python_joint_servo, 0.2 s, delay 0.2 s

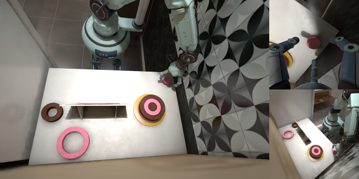R joints -55 33 105 -11 38 -27, 265 403 60, 0 0 -100, 0 100 0, 95, tips 0 -54 147, 49 28 146, -49 28 146. Torso joints 269. Base. Camera 663 33 792, -39 17 -91, 5 98 17
arm.servo_j([-0.953, 0.580, 1.834, -0.199, 0.656, -0.464])
arm.gripper.move(0.095)
arm.move_thumb(0.000, -0.054, 0.147)
arm.move_index(0.049, 0.028, 0.146)
arm.move_middle(-0.049, 0.028, 0.146)
torso.move(0.269)
base.move(0.000, 0.000, 0.000)

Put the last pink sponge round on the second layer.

arm.servo_j([-0.952, 0.589, 1.836, -0.200, 0.644, -0.463])
arm.gripper.move(0.085)
arm.move_thumb(0.000, -0.052, 0.147)
arm.move_index(0.043, 0.025, 0.146)
arm.move_middle(-0.043, 0.025, 0.146)
